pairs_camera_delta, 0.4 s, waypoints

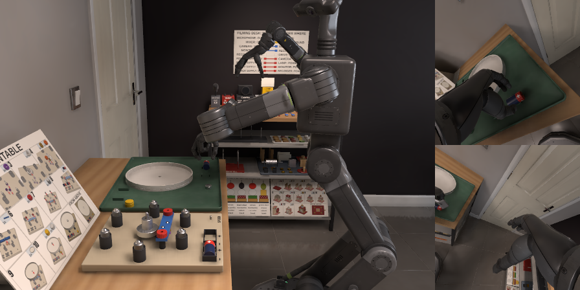R 148 -318 1692, -1 96 28, -97 -8 23, 96, tips 15 -12 123, 21 106 124, 4 106 125, -13 107 122, -28 104 102. L -46 47 1504, -1 96 28, 100 1 2, 40, tips 15 -20 125, 24 -74 125, 7 -75 125, -10 -41 66, -21 -39 59. Base. Camera 524, 1 -96 -28

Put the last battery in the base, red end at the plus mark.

L: position x=-1 y=+29 z=+4 grip=+1 thumb thumb_x=+0 thumb_y=+0 thumb_z=+0 index index_x=+0 index_y=+0 index_z=+0 middle middle_x=+0 middle_y=+0 middle_z=+0 little little_x=+0 little_y=+0 little_z=+0 | base forward=+0 left=+0 turn_left=+0.0
